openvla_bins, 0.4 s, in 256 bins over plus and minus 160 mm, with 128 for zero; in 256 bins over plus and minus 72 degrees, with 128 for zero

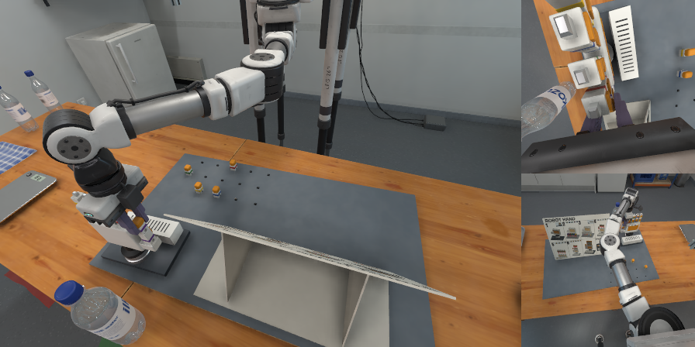R -261 106 505, 7 72 69, 28 -68 68, 21. Base. Camera 591, -8 -71 -70

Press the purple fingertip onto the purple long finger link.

128 128 128 128 128 128 84 128 128 128
